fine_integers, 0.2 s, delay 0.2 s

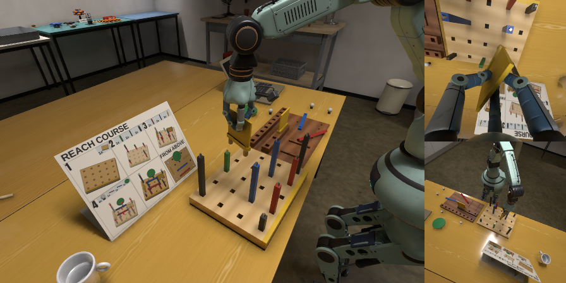R 453 329 1014, 1 -2 -100, 39 92 -1, 1, tips 0 -15 145, 5 1 146, -5 2 146. Base. Camera 182 848 1373, 47 -67 -58, -82 -57 -1
45276,32873,101379,6158,30664,-241,78,0,-1470,14525,528,144,14608,-472,163,14589,0,0,0

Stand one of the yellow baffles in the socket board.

42093,40239,99119,1954,31288,-298,1998,0,460,13426,-2104,-1263,12382,2202,-1243,12369,2,-24,0
